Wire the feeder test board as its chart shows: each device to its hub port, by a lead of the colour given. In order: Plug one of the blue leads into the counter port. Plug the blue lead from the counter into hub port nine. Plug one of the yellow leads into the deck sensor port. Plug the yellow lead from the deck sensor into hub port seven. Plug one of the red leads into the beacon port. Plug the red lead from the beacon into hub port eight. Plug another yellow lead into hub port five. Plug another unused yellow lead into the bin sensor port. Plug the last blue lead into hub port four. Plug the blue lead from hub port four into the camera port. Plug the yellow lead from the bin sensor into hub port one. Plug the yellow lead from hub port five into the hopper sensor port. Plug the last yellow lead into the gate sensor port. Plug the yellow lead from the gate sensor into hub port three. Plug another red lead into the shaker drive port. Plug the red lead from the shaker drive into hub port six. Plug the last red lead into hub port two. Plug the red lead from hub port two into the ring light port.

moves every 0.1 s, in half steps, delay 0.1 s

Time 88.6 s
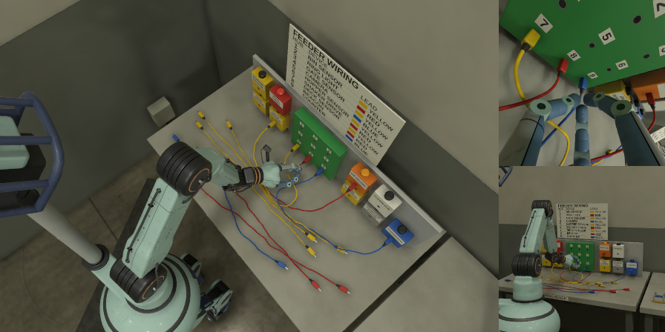C566 R526808375588541522541455421004t500490646i509505646m492505646e450702335

R494492465499538502500m499501502
R494494465501538503500
R498494463501538503500
R501496462501536503500
R501498462501536503500
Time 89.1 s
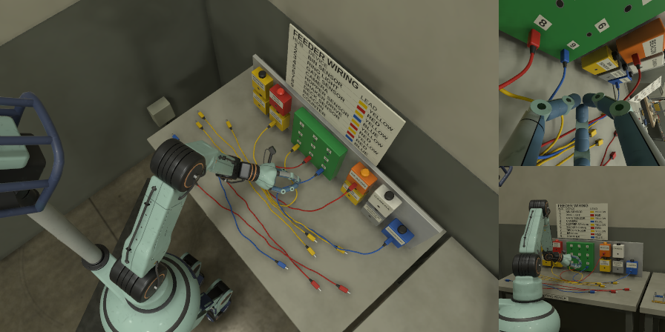C566 R524806364590543491513455411004t500490647i509505647m491505647e447701338

R500498464501538503500
R502498465501538503500
R503498463499538502500
R501498462499536502500
R501498462501536503500
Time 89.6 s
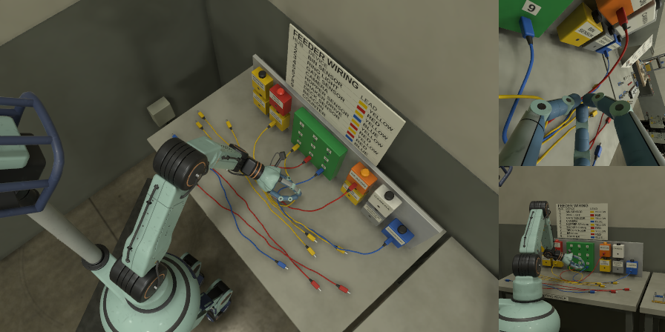C566 R524806353581546462484456412004t500490647i509505647m492505647e448703339

R500498464501538503500
R502498465501536503500
R504500464502536501500
R504502464502536501500
R504504464502538501500
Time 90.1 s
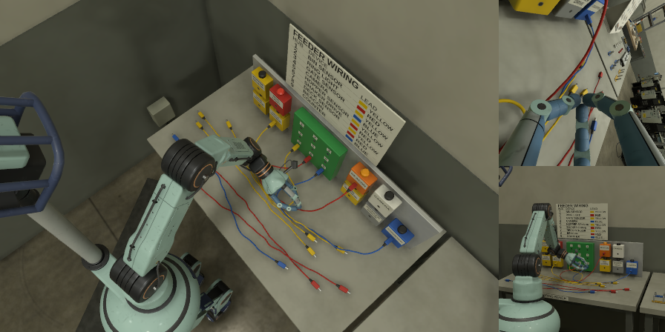C566 R524805343563548439456456421004t500490647i509505647m492505647e452707339

R505506467502538501500
R507512464502532501500
R509520461502522501500
R508522462502514501500
R507524471
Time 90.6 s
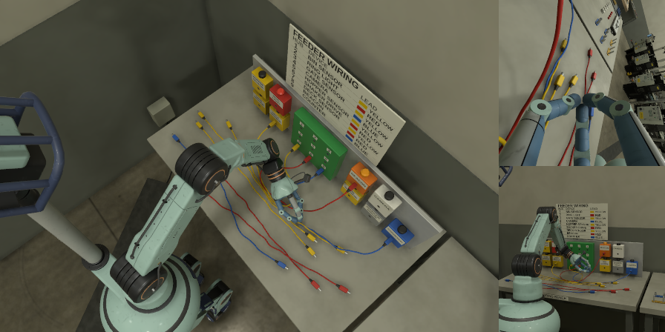C566 R525808333541550424435457437004t500490647i509505647m492505647e459712339

R505518482
hold
hold
R500500500
R508504496500494500500
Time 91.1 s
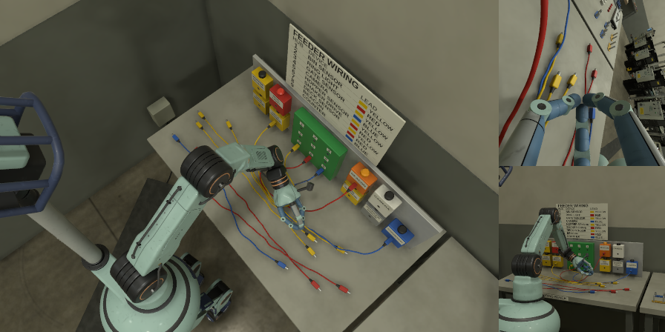C566 R526812328539550423434457439004t500490647i509505647m492505647e462714338

R516508491500486500500
R523510487500478500500
R530514484500470500500
R528520483500466500500
R523526487500466500500
